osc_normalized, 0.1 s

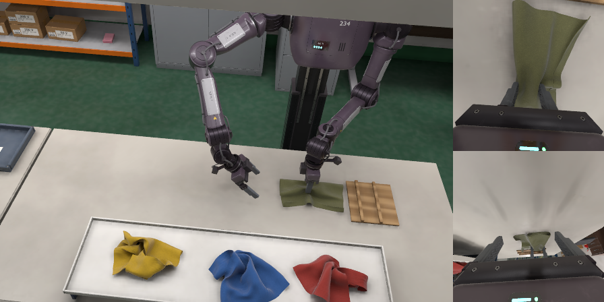R 462 -225 861, -1 67 -74, -100 -1 0, 110. L 429 -18 839, 1 0 -100, 100 2 1, 42. Base. Camera 1524 -283 2130, -69 -4 -72, -9 100 3

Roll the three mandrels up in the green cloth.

[0.000, 0.000, 0.000, 0.000, 0.000, 0.000, -1.00, -0.003, 0.002, 0.009, 0.000, 0.000, 0.000, 0.23, 0.000, 0.000, 0.000]
